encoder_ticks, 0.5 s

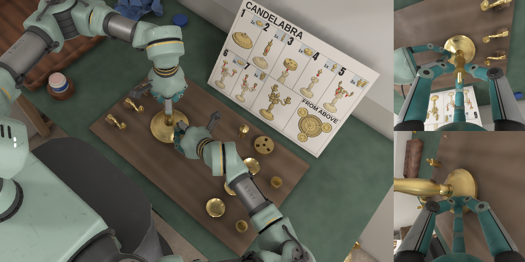R joints 53 37 -77 112 -127 46 -20, 449 21 46, 18 76 -62, -14 -61 -78, 0, tips 0 -9 147, 6 0 147, -6 0 147. L joints 82 23 -79 106 -138 125 144, 456 68 155, 0 0 -100, -26 96 1, 23, tips 0 20 146, 16 -10 146, -18 -10 146. Torso joints 363. Base. Camera 73 -321 1011, 38 28 -88, 64 -77 3
2652,2470,1168,3326,602,2575,1823,0,0,-9,147,6,0,147,-6,0,147,2987,2314,1152,3259,479,3465,3684,23,0,20,146,16,-10,146,-18,-10,146,363,0,0,2048

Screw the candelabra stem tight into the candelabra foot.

2650,2469,1165,3323,601,2577,1822,0,0,2,141,-10,-6,138,10,-5,138,3079,2324,1028,3264,623,3302,2958,8,0,11,142,8,-5,142,-8,-4,141,363,0,0,2048
